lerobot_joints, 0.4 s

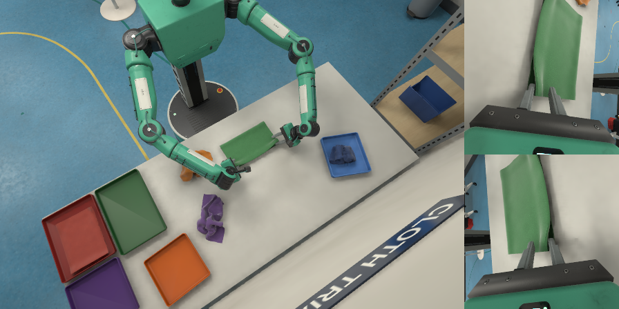R joints 75 22 -88 52 119 -87 -58, 679 -120 816, -40 47 -79, 89 0 -46, 30. L joints 80 23 -100 52 129 -84 -62, 678 136 815, -41 -47 -79, -89 0 46, 30. Torso joints 594. Base. Camera 1019 -326 2015, -31 17 -94, 53 85 -1
{"right_j1.pos": 75.4, "right_j2.pos": 22.4, "right_j3.pos": -88.4, "right_j4.pos": 52.2, "right_j5.pos": 119.1, "right_j6.pos": -86.9, "right_j7.pos": -57.6, "right_grip.pos": 27, "left_j1.pos": 80.4, "left_j2.pos": 23.4, "left_j3.pos": -100.4, "left_j4.pos": 52.4, "left_j5.pos": 129.0, "left_j6.pos": -83.6, "left_j7.pos": -61.6, "left_grip.pos": 27, "t1.pos": 594.3, "forward.pos": 0.0, "left.pos": 0.0, "turn_left.pos": 0.0}

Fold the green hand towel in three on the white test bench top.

{"right_j1.pos": 77.5, "right_j2.pos": 26.4, "right_j3.pos": -87.5, "right_j4.pos": 58.4, "right_j5.pos": 116.3, "right_j6.pos": -83.0, "right_j7.pos": -57.4, "right_grip.pos": 32, "left_j1.pos": 84.0, "left_j2.pos": 27.2, "left_j3.pos": -101.3, "left_j4.pos": 58.5, "left_j5.pos": 127.4, "left_j6.pos": -78.5, "left_j7.pos": -61.9, "left_grip.pos": 33, "t1.pos": 593.8, "forward.pos": 0.1, "left.pos": 0.0, "turn_left.pos": 0.0}
